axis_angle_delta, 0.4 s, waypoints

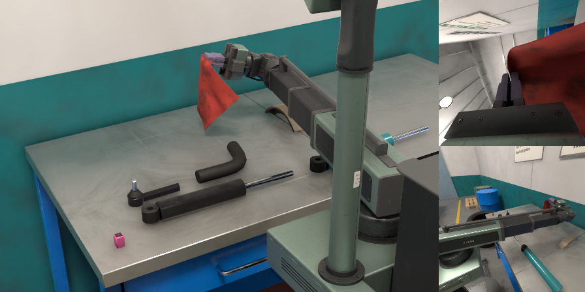R 757 35 1145, 16 95 27, 4 26 -96, 3. Base. Camera -862 843 1807, 79 -41 -46, -47 -88 -3

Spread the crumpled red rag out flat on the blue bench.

position: 1.3 7.2 -5.4; rotation: -0.98 0.18 -0.01 16.8; gripper: 0.5
